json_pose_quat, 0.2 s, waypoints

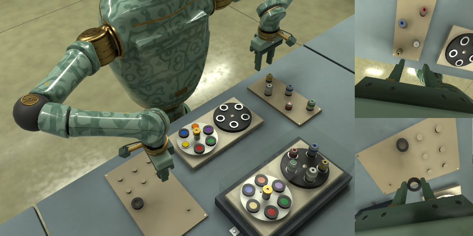R 438 -277 944, 0 -1 -100, -99 15 0, 35. L 317 261 985, -1 0 -100, 0 -100 0, 47. Camera 936 -494 1764, -58 34 -74, 58 81 -8
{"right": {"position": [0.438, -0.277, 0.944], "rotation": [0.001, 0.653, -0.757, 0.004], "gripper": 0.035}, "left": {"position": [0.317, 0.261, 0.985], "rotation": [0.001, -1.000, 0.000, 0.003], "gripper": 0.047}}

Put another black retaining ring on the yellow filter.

{"right": {"position": [0.418, -0.237, 0.948], "rotation": [0.000, 0.640, -0.769, -0.001], "gripper": 0.029}, "left": {"position": [0.317, 0.260, 0.985], "rotation": [-0.002, -1.000, -0.004, 0.001]}}
